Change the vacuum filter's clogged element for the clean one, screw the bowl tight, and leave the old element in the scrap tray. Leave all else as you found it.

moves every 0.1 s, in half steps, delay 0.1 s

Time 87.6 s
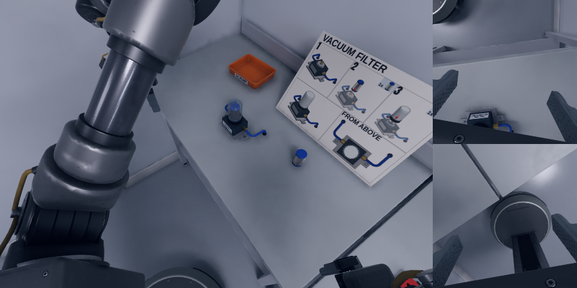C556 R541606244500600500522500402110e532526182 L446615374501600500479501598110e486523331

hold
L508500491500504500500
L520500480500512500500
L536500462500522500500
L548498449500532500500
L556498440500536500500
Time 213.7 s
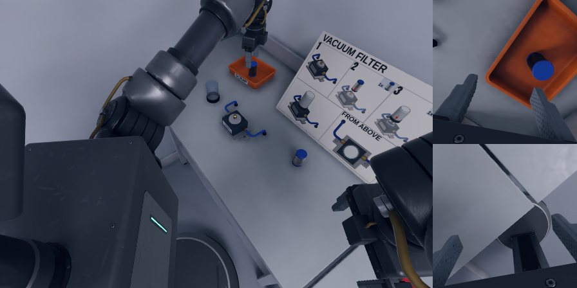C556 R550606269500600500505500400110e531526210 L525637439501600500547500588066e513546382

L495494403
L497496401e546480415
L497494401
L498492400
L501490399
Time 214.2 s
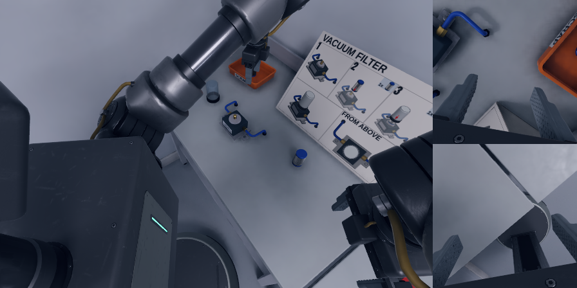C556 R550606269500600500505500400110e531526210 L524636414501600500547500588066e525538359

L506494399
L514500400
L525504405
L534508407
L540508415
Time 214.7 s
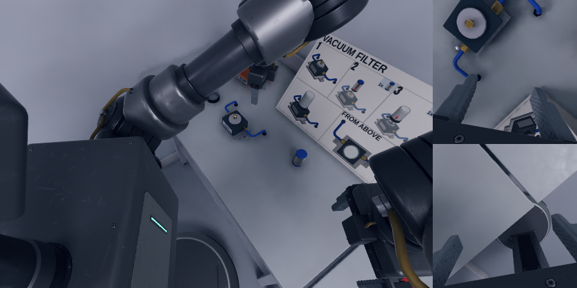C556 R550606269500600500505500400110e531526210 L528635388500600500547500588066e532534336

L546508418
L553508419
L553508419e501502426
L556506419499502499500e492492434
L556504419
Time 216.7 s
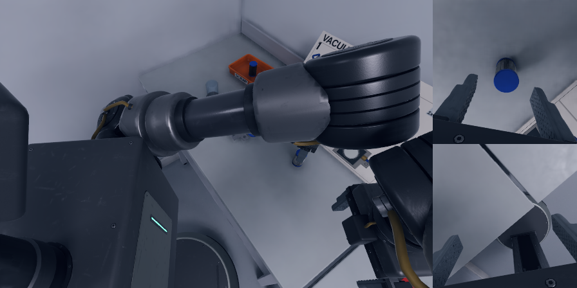C556 R550606269501600500505500400110e531526210 L557649342500600500547500588066e535543296

L501532501500500500495
L501536501500500500495
L501536501500500500494
L501536501
L500536500
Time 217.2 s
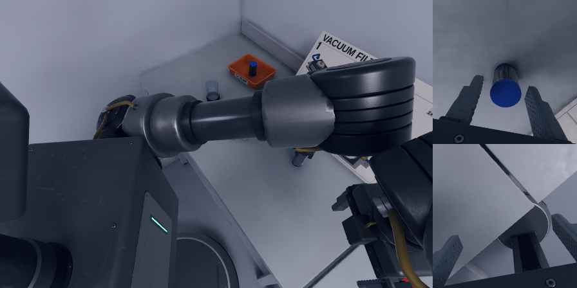C556 R550606269501600500505500400110e531526210 L558657342500600500547500588052e538549297

L501530499
L501520499
L501508499
hold
hold
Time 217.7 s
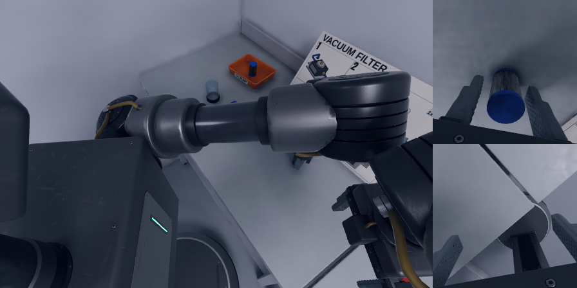C556 R550606269501600500505500400110e531526210 L558663342500600500547500588052e540554298

L500500500500500500495
hold
hold
L499500501500500500495
hold
L499500499500500500495
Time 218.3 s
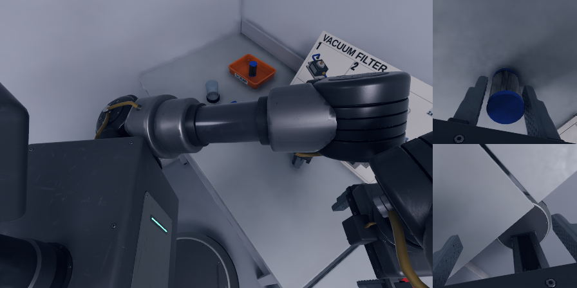C556 R550606269501600500505500400110e531526210 L558663342500600500547500588042e540554298

hold
L500500500500500500495
hold
L500500500500500500495
hold
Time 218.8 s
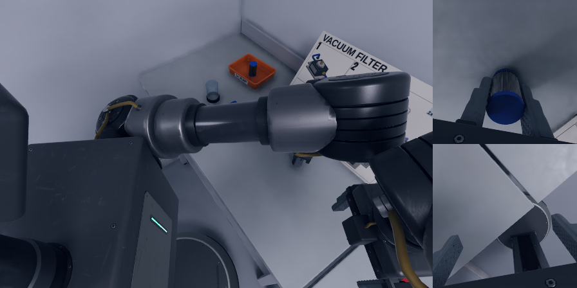C556 R550606269501600500505500400110e531526210 L558663342500600500547500588033e540554298

L500500500500500500495
hold
L500500500500500500504
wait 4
L500480500
L500460500
L499440501
L496428502
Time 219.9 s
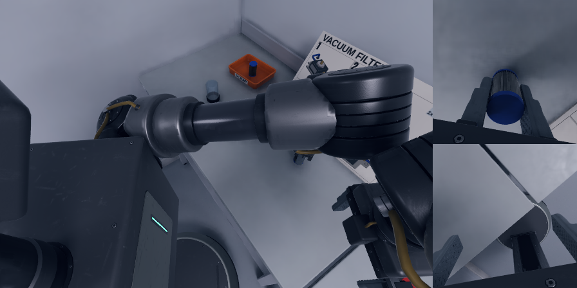C556 R551606269500600500505500400110e531526210 L558658342500600500547500588033e539551297

L493418505
L488418511
L475430523e474444512
L457442534
L446462543
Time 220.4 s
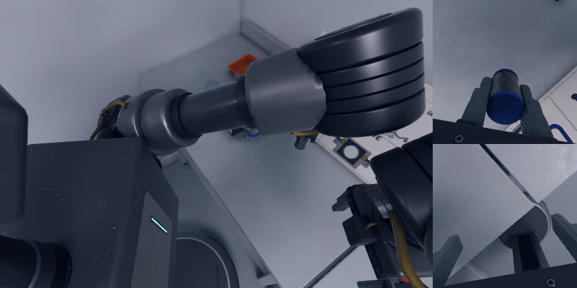C556 R550606269500600500505500400110e531526210 L554638345500600500547500588033e532538296

L441480546
L438490549
L435496549
L434498551
L435498552
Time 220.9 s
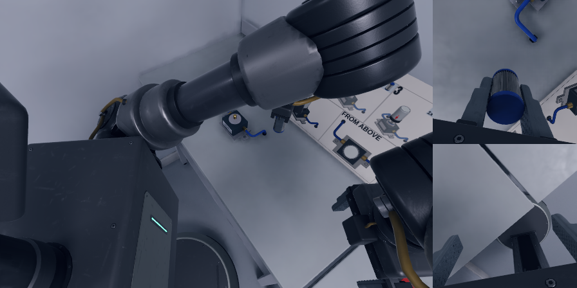C556 R550606269500600500505500400110e531526210 L538634358500600499547500588032e530531305

L437496551
L435496549
L435498549500498500500e490484563
L437498551
L435496549
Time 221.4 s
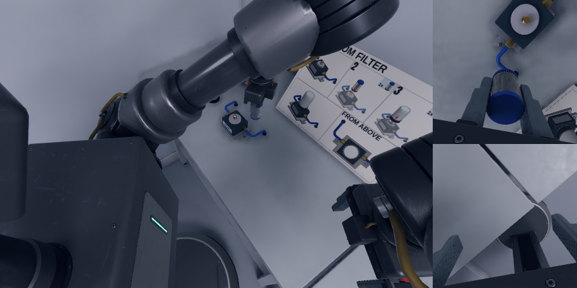C556 R550606269500600500505500400110e531526210 L521633371501600499547501588032e530528319

L435498549
L442514545
L455530535
L476538519
L493536505
